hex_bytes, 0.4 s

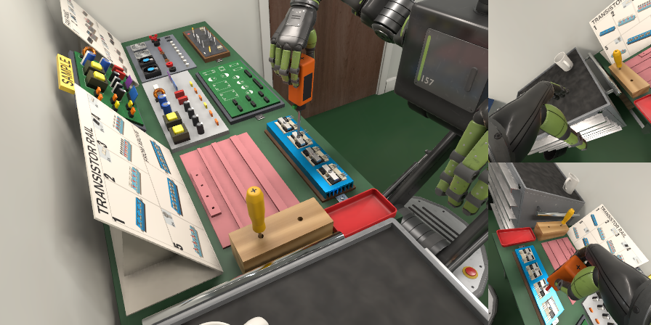R 84 409 716, 2 100 -4, -54 -2 -84, 33, tips 28 25 124, 19 75 126, 3 70 125, -12 57 119, -27 67 109. L 244 307 294, 0 100 0, 87 0 49, 96, tips 15 12 123, 21 -106 124, 4 -106 125, -13 -107 122, -28 -104 102. Base. Camera 1431, -7 68 73, 100 10 0

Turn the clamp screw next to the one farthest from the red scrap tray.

8057E780582B80D44CD257D87FE7F08037F17F280080080080881D8018008008008068027FE800800800000800800800800800800800800800800800800800800800800800800
